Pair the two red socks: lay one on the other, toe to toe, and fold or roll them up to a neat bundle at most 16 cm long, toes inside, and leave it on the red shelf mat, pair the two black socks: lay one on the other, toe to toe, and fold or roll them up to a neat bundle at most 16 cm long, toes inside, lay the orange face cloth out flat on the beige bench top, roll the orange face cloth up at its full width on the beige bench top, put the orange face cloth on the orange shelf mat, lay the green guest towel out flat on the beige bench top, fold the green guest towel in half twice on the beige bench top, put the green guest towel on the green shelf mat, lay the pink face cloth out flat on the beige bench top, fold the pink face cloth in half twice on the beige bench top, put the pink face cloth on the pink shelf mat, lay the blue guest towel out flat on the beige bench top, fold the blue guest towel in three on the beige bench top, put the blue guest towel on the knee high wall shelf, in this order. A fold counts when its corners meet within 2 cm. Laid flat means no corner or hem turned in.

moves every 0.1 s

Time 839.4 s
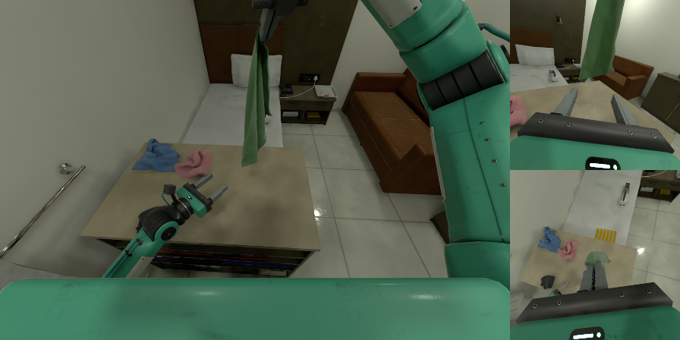C548 R503524377479582553593500536003e589531330 L466619342562509578578500438066e382639225 E500550

R501499500
hold
R500499498
hold
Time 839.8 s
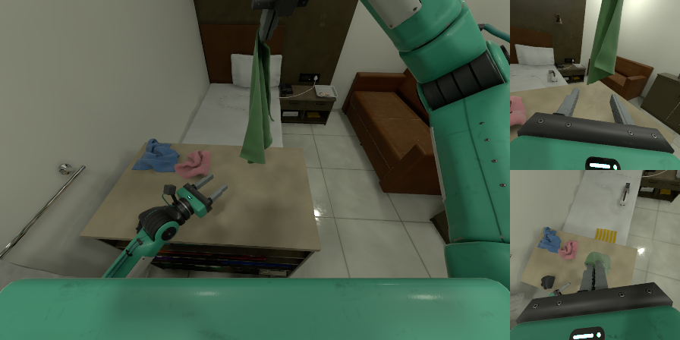C548 R503524377479582553593500536003e590531330 L466619342562509578578500437061e382638225 E500550

hold
R501499499
hold
hold
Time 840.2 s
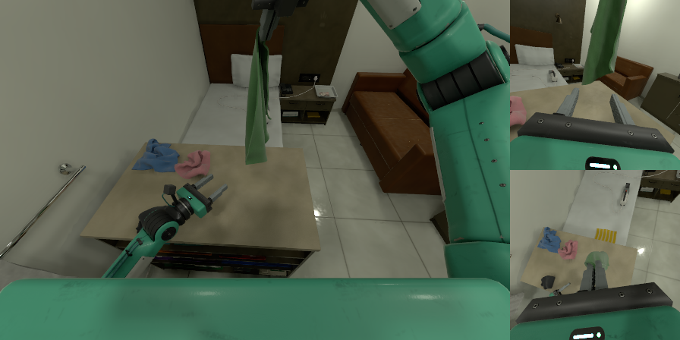C548 R503524377479582553593500536003e589531330 L466619342562509578578500437061e382638225 E500550

hold
L501499499
R502499498 L502499499
hold
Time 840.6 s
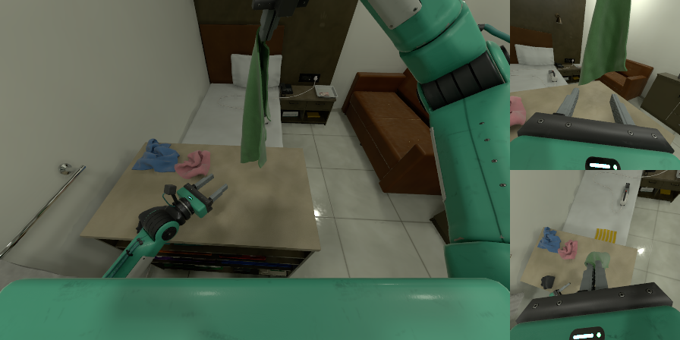C548 R503524377479582554593500536003e590531330 L466619342563509578578500437061e382638225 E500550

hold
hold
hold
hold
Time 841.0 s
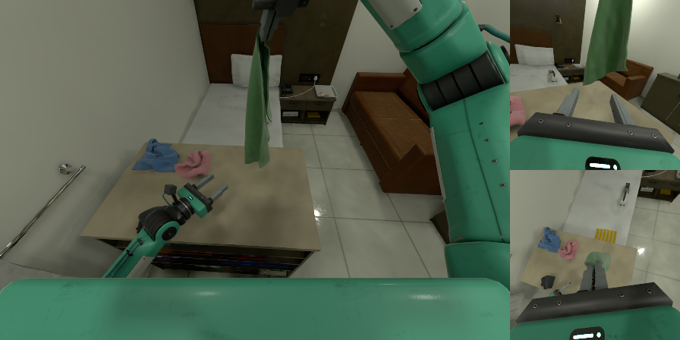C548 R503524377479582554593500536003e590531330 L466619342562509578578500437061e382639225 E500550

hold
hold
hold
hold
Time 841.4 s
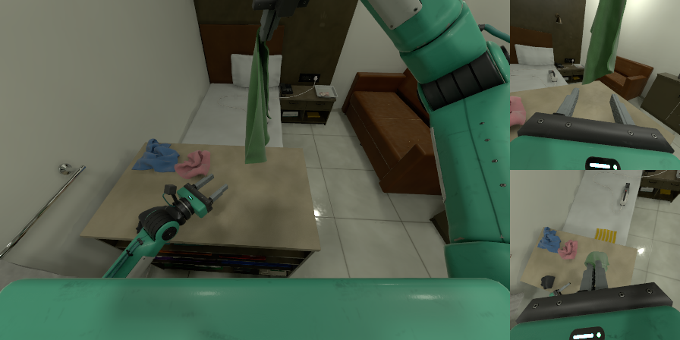C548 R503524377479582554593500536003e590531330 L466619342563509578578500437061e382639225 E500550

hold
hold
hold
hold
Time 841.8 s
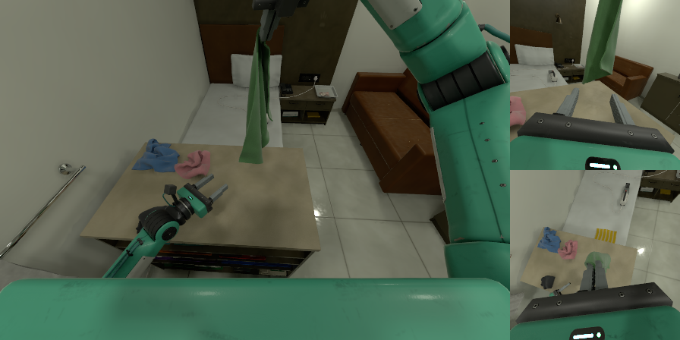C548 R503524377479582554593500536003e590531330 L466619342563509578578500437061e382639225 E500550

hold
hold
hold
hold
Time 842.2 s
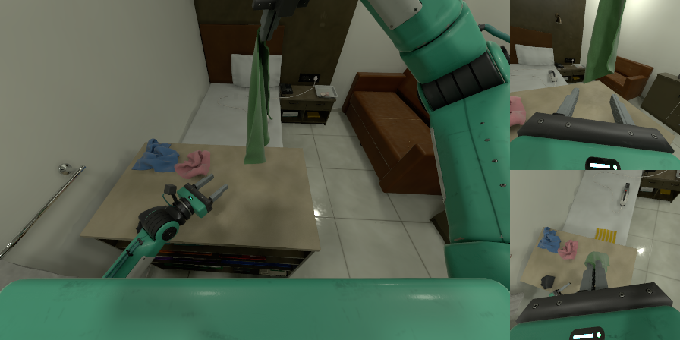C548 R503524377479582554593500536003e590531330 L466619342563509578578500437061e382638225 E500550

hold
hold
hold
hold
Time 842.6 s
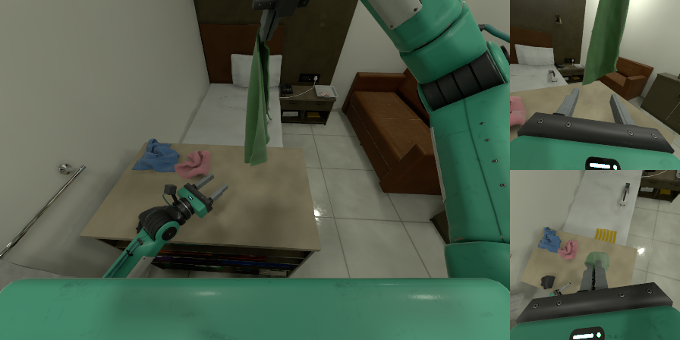C548 R503524377479582554593500536003e590531330 L466619342563509578578500437061e382639225 E500550

hold
hold
hold
hold
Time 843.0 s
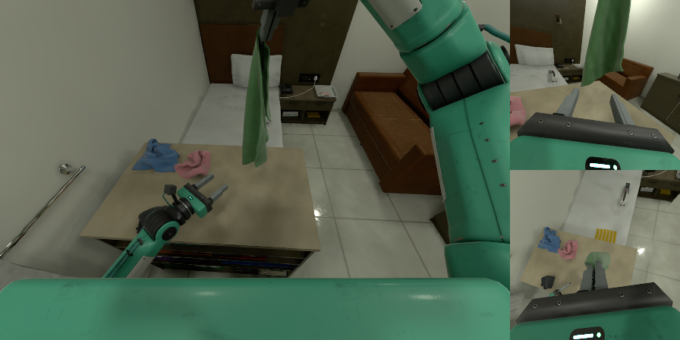C548 R503524377479582554593500536003e590531330 L466619342563509578578500437061e382639225 E500550

hold
hold
hold
hold
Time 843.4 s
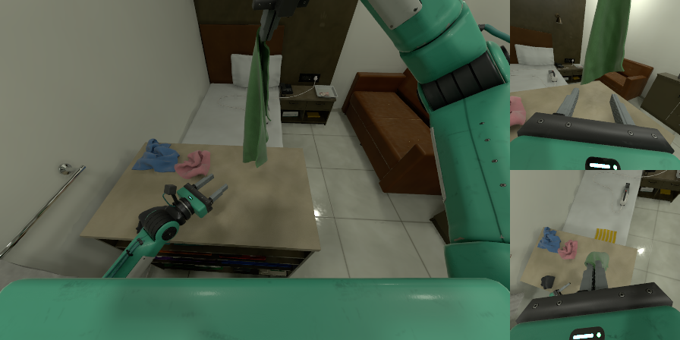C548 R503524377479582554593500536003e590531330 L466619342563509578578500437061e382639225 E500550

hold
hold
hold
hold
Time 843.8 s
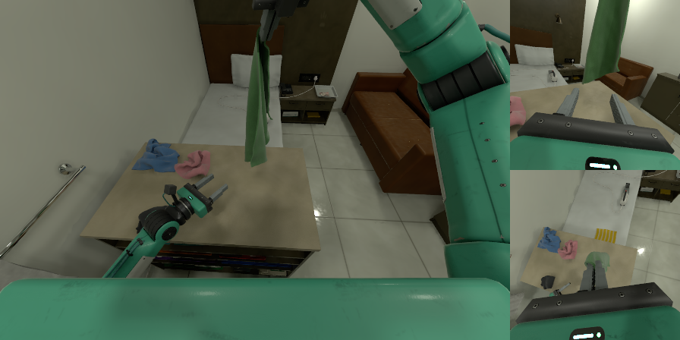C548 R503524377479582554593500536003e590531330 L466619342563509578578500437061e382639225 E500550

hold
hold
hold
hold
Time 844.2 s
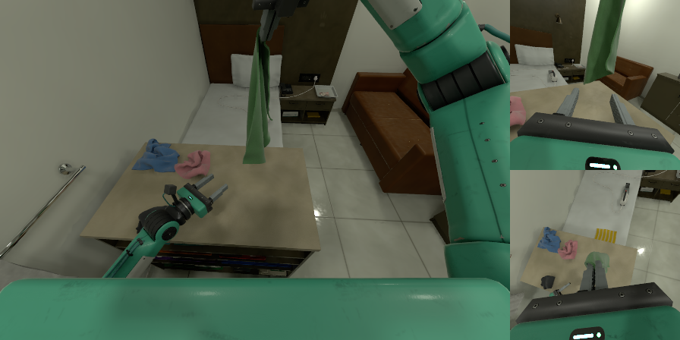C548 R503524377479582554593500536003e590531330 L466619342563509578578500437061e382639225 E500550

hold
hold
hold
hold
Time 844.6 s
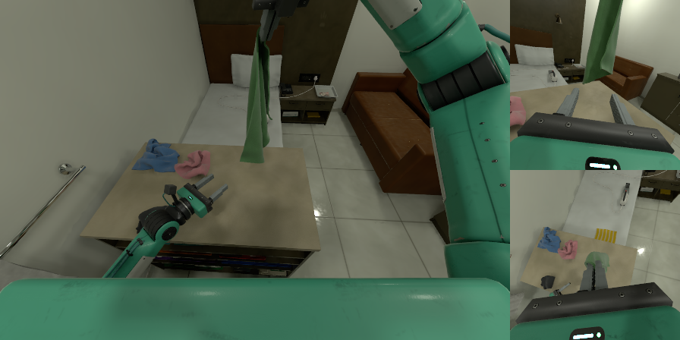C548 R503524377479582554593500536003e590531330 L466619342563509578578500437061e382639225 E500550

hold
hold
hold
hold
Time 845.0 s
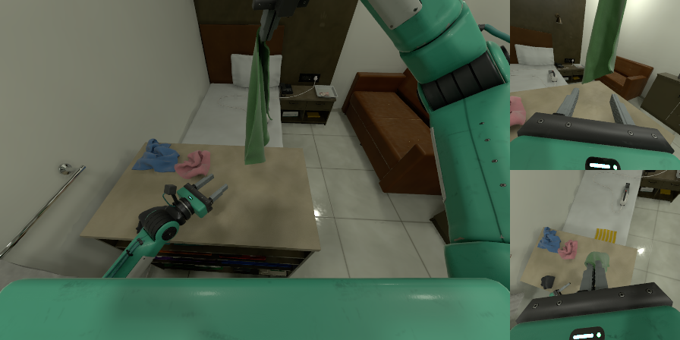C548 R503524377479582554593500536003e590531330 L466619342562509578578500437061e382639225 E500550

hold
hold
hold
hold
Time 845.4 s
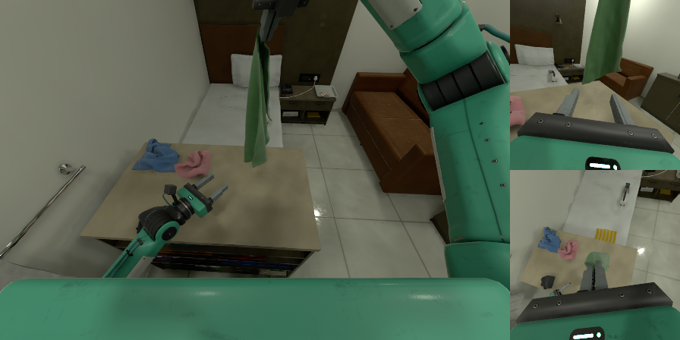C548 R503524377479582554593500536003e590531330 L466619342563509578578500437061e382639225 E500550

hold
hold
hold
hold
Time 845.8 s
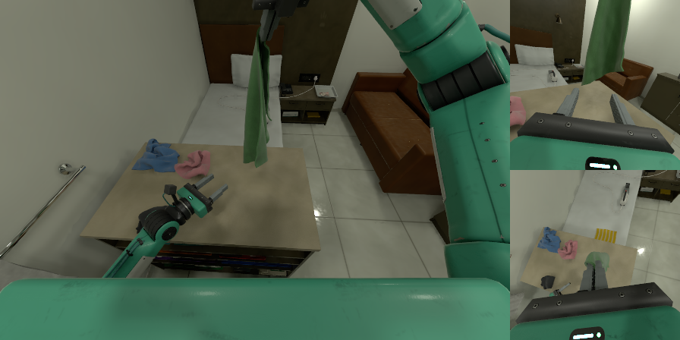C548 R503524377479582554593500536003e590531330 L466619342563509578578500437061e382639225 E500550

hold
hold
hold
hold
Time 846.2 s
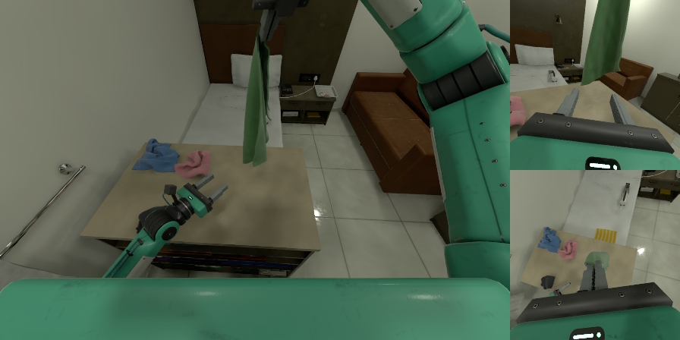C548 R503524377479582554593500536003e590531330 L466619342563509578578500437061e382639225 E500550

hold
hold
hold
hold
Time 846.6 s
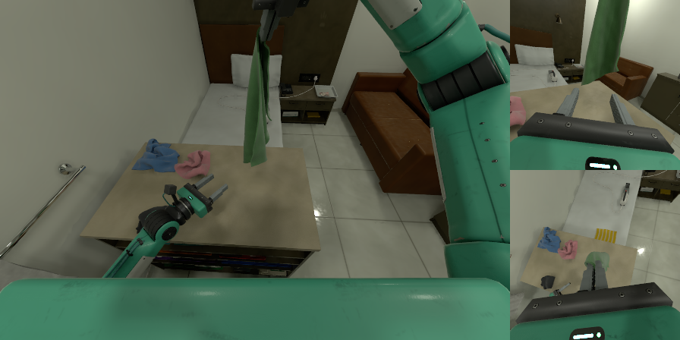C548 R503524377479582554593500536003e590531330 L466619342562509578578500437061e382639225 E500550

hold
hold
hold
hold
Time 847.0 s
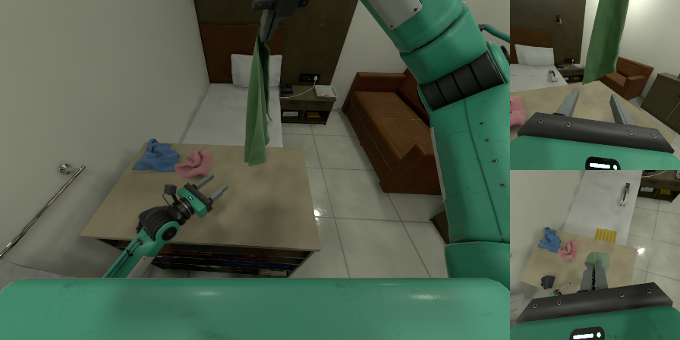C548 R503524377479582554593500536003e590531330 L466619342562509578578500437061e382639225 E500550

hold
hold
hold
hold
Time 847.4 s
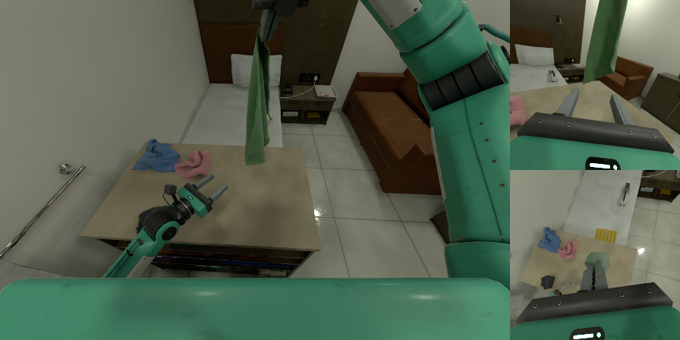C548 R503524377479582554593500536003e590531330 L466619342563509578578500437061e382639225 E500550

hold
hold
hold
hold
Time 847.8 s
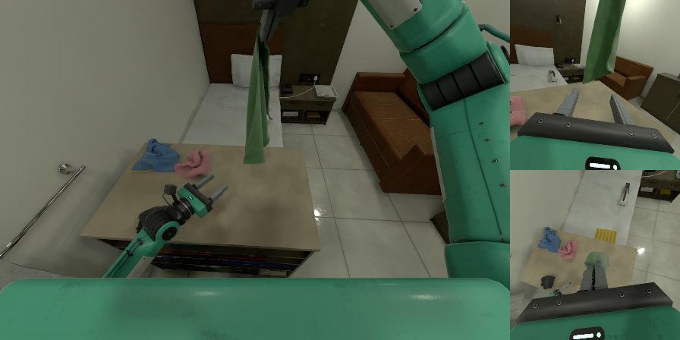C548 R503524377479582554593500536003e590531330 L466619342563509578578500437061e382639225 E500550

hold
hold
hold
hold
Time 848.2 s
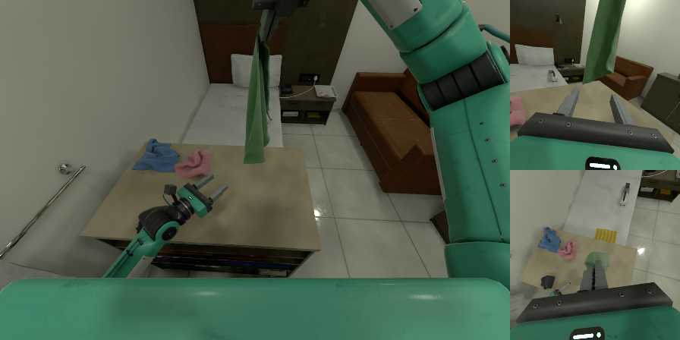C548 R503524377479582554593500536003e590531330 L466619342563509578578500437061e382639225 E500550

hold
hold
hold
hold
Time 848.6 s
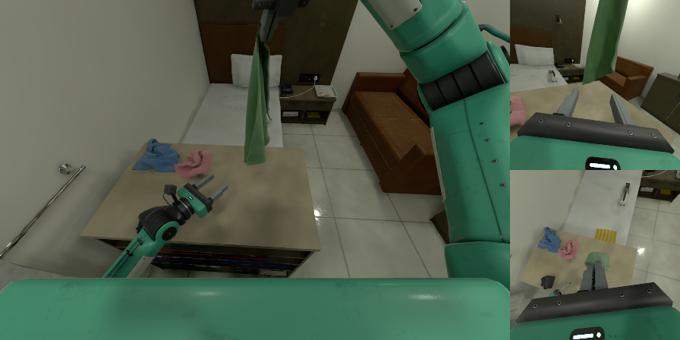C548 R503524377479582554593500536003e590531330 L466619342563509578578500437061e382639225 E500550

hold
hold
hold
hold
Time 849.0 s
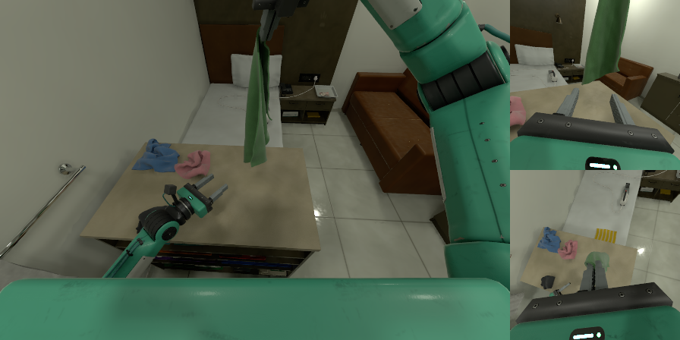C548 R503524377479582554593500536003e590531330 L466619342563509578578500437061e382639225 E500550

hold
hold
hold
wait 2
L514495500503502497496
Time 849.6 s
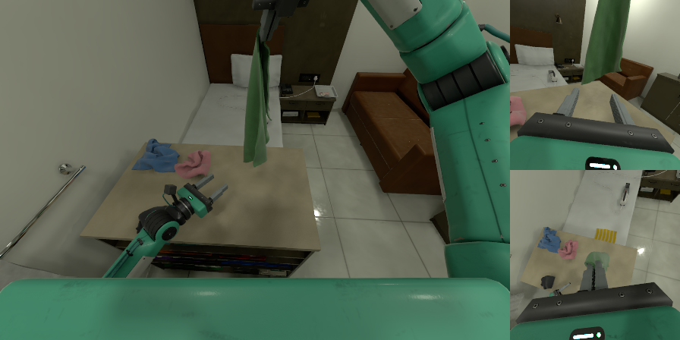C548 R503524377479582554593500536003e590531330 L466619342562509578578500437061e382639225 E500550

L528491501506505495493
L535489501508506494500
L535489501508506493490
L534490501507506493500
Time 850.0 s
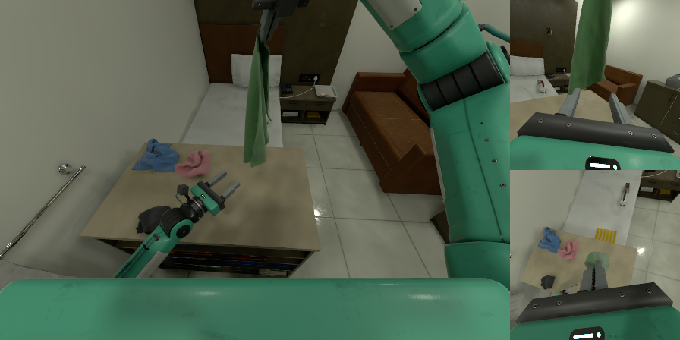C548 R503524377479582554593500536003e590531330 L479615343568495573573500432050e386642233 E500550

L531491501507506494500
L519494500505504496500
hold
L500499498500501500500
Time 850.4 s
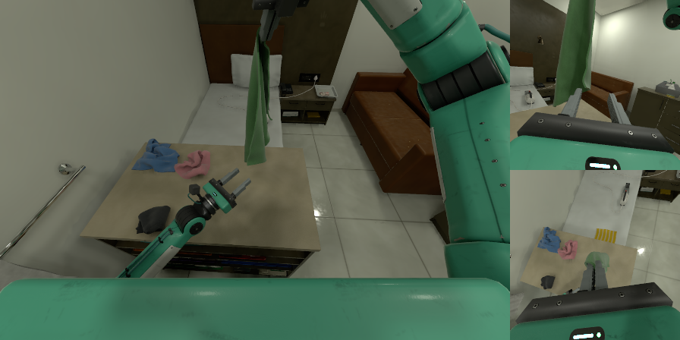C548 R503524377479582553593500536003e590531330 L488613344572486568569500428051e387642240 E500550

hold
hold
hold
hold
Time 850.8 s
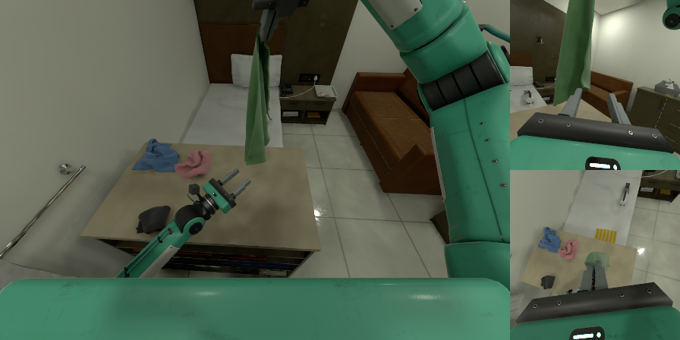C548 R503524377479582554593500536003e590531330 L488613344572486568569500427051e386642240 E500550

hold
hold
hold
hold
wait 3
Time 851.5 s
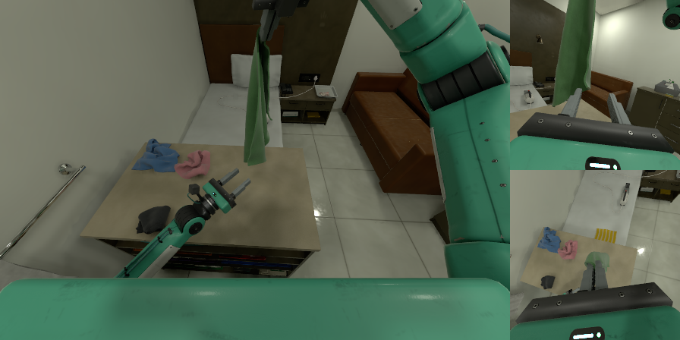C548 R503524377479582554593500536003e590531330 L488613344572486568569500427051e386642240 E500550

hold
hold
hold
hold
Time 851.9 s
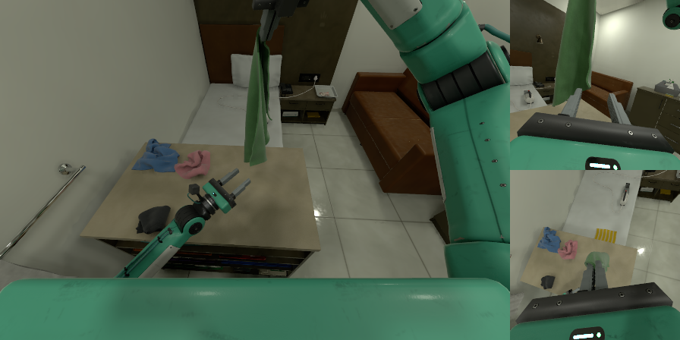C548 R503524377479582554593500536003e590531330 L488613344572486568569500427051e386642240 E500550

hold
hold
hold
hold
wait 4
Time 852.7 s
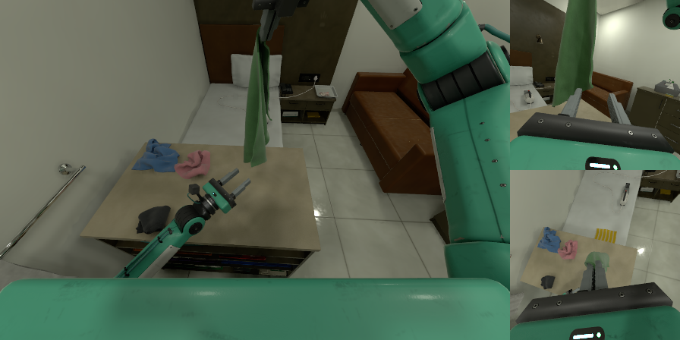C548 R503524377479582554593500536003e590531330 L488613344572486568569500427051e386642240 E500550

hold
hold
hold
hold
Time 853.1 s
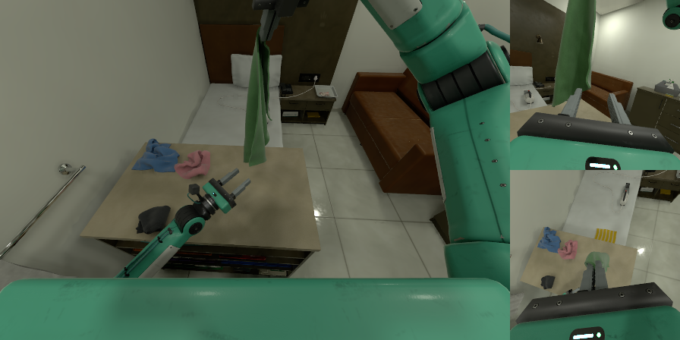C548 R503524377479582554593500536003e590531330 L488613344572486568569500427051e386642240 E500550

hold
hold
hold
hold
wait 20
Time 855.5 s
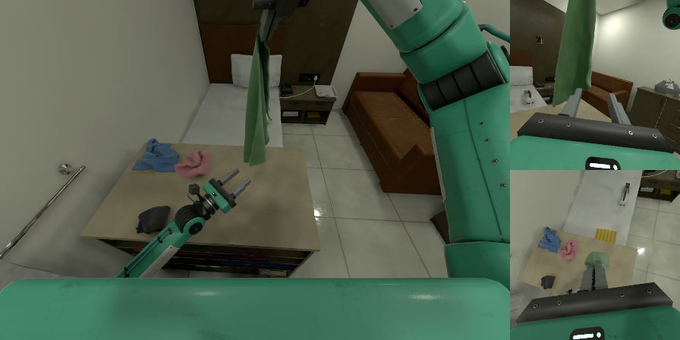C548 R503524377479582554593500536003e590531330 L488613344572486568569500427051e386642240 E500550

hold
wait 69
L501497505
L502496511500501500500
L505495515
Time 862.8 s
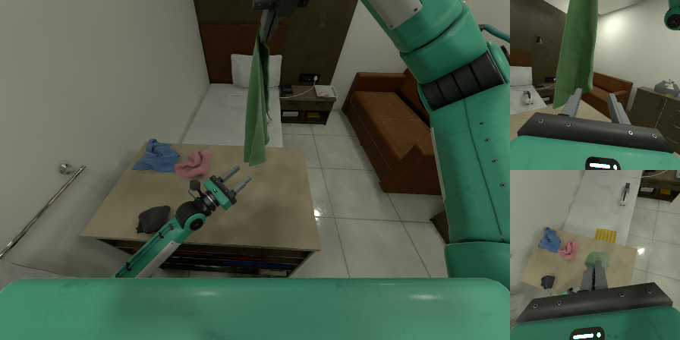C548 R503524377479582554593500536003e590531330 L488612347573486567568500427051e386642244 E500550

L506496515500501500495
L510496515
L513496515500500500495
L515496514
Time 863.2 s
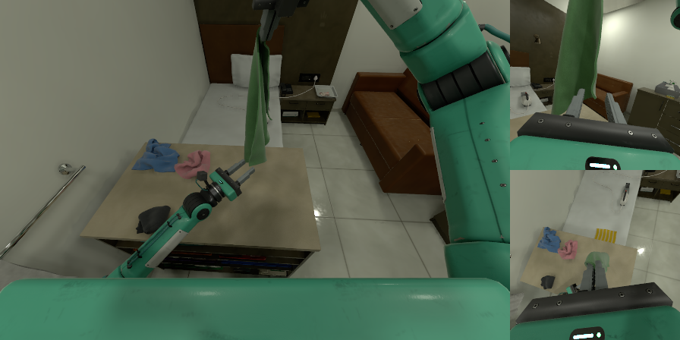C548 R503524377479582554593500536003e590531330 L493611354573486567568500426040e390643251 E500550

L514497512500500501490
L511497508
L506499505500500500500
hold
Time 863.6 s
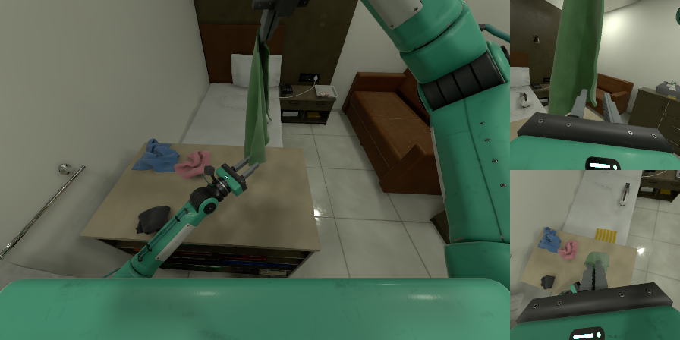C548 R503524377479582554593500536003e590531330 L497610358573486567567500426030e395645256 E500550

hold
L500499499500500500490
hold
L501499499500500500490
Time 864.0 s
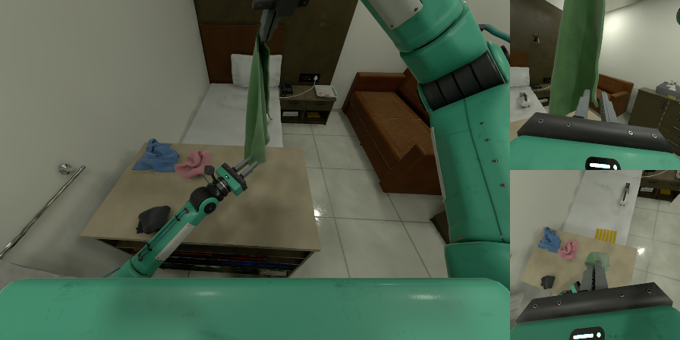C548 R503524377479582554593500536003e590531330 L497610358573486567567500426011e395645256 E500550

hold
hold
L500499499500500500495
L500499499500500500495
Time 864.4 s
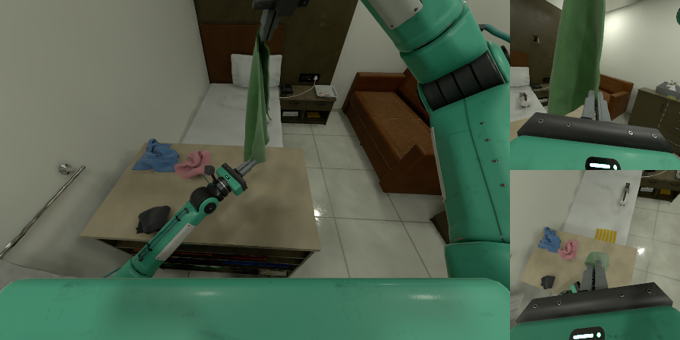C548 R503524377479582554593500536003e590531330 L497610358573486567567500426004e396645256 E500550

hold
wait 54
R511506501501494500500 L491492506497505505500
R522514503501487500500 L481485513494509510500e451462545
R528519506501484501500 L477482518492511512500e441445553
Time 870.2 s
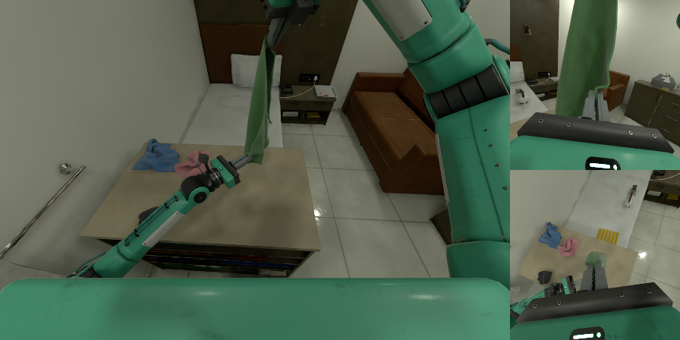C548 R509528379472581551588500548003e596535329 L492606362579497561561501421004e386637265 E500550

R527519506501484501500 L478482518492511511500
R526518504501485501500 L477482517492511511500
R524519503501485501500 L477484516492510512500
R523521503501486501500 L479486516494509511500
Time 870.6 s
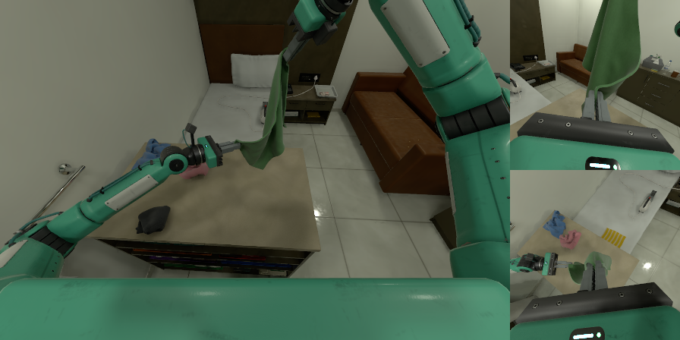C548 R520537381460580545575500566003e608547324 L482600370586517548548501412004e365609284 E500550

R522523504501488501500 L483488514495509510500
R521524504501490501500 L486490512496508510500
R520524503501490501500 L486491512497508510500
R520524503501489501500 L486492512496508510500
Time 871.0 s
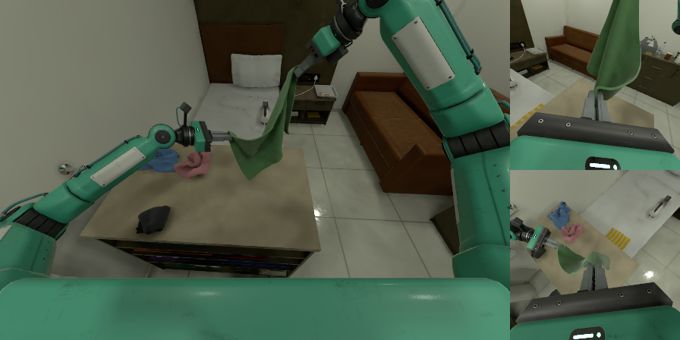C548 R528547383453579540565500576003e617557319 L476597375588531537538502408004e362598291 E500550

R520524503501489502500 L487492512496507510500
R520525503501489502500 L487492512497507509500
R520525503501489501500 L486492512497507509500
R519525503501490501500 L486492512496507510500
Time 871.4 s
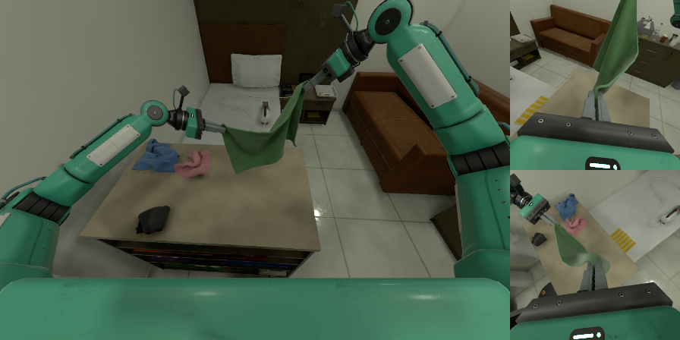C548 R537559385445577532550500587003e623566313 L469593382585547524527501404004e364592298 E500550

R518525503501490501500 L487493511497507510500
R516527503502489500500e508513490 L489495511500508510500
R514528503504487499500 L490496511503508511500
R512528502506487498500 L491497511505508511500
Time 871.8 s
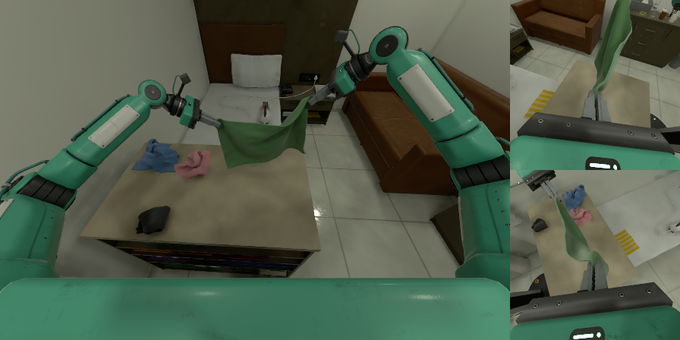C548 R544572387440576525534496594003e627572308 L464591387579559515515505401004e368586305 E500550

R511529501506487498500 L492498511505508511500
R511529502506488498500 L493498511505508511500
R511529502506488499500 L492497511505508511500
R511529502506487499500 L492497511505508511500
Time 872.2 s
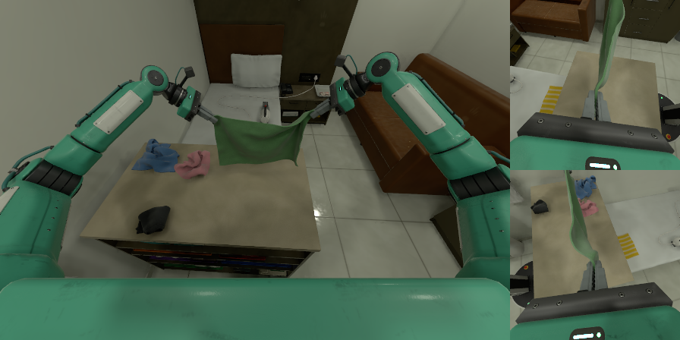C548 R548585388437575520515487598003e629579304 L461591392570570510500514401004e372581311 E500550

R510527503505488498500 L493497510505508510500
R506516501503493499500 L495498506503505507500
R502505499
hold
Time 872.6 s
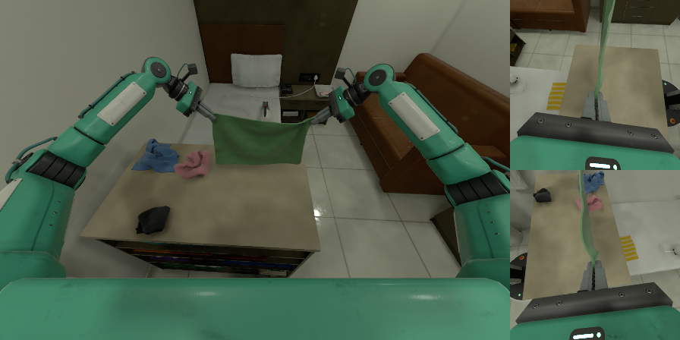C548 R551591389436575517507483598003e629582303 L459591395565576508493517402004e375577315 E500550

hold
hold
hold
R499499500
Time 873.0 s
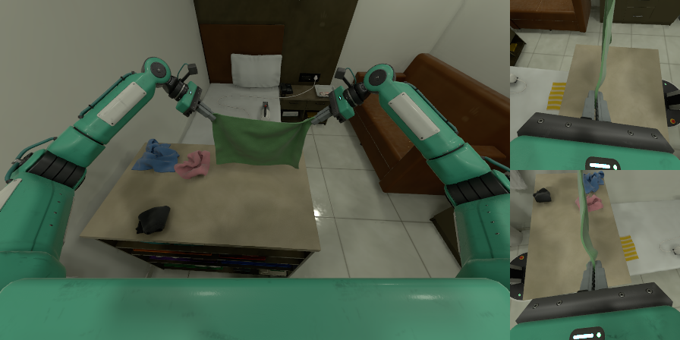C548 R551591389437575517507483598003e629582303 L459591395565576509493517402004e375577315 E500550

R499498499501499500500 L499499499
R499498499
hold
hold
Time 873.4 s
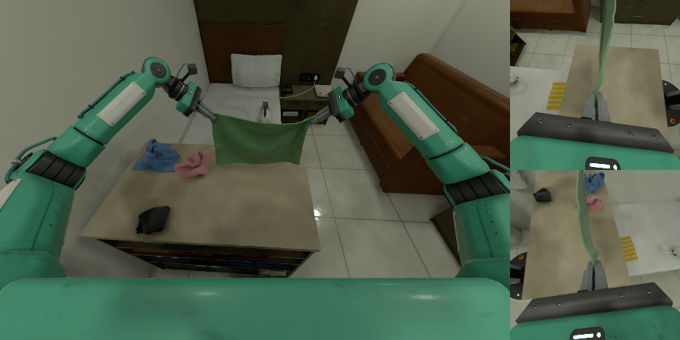C548 R551591389436575517506482598003e629582303 L459591395565576509493517402004e375577315 E500550

hold
hold
hold
hold
